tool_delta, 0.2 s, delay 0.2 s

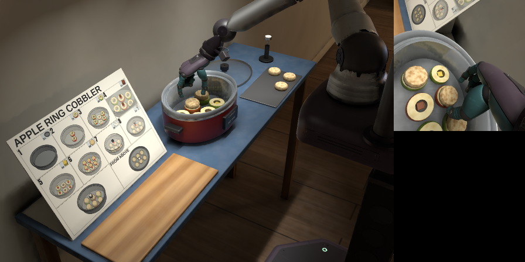R -28 781 1284, 0 100 0, -98 0 -22, 39, tips 15 9 125, 15 83 125, 6 43 74, -10 40 66, -22 39 60. Base. Camera 890, -1 59 81, 100 2 0

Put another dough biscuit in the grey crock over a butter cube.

R487461419501496524499t500500500i500500500m500500500r500500500l500500500
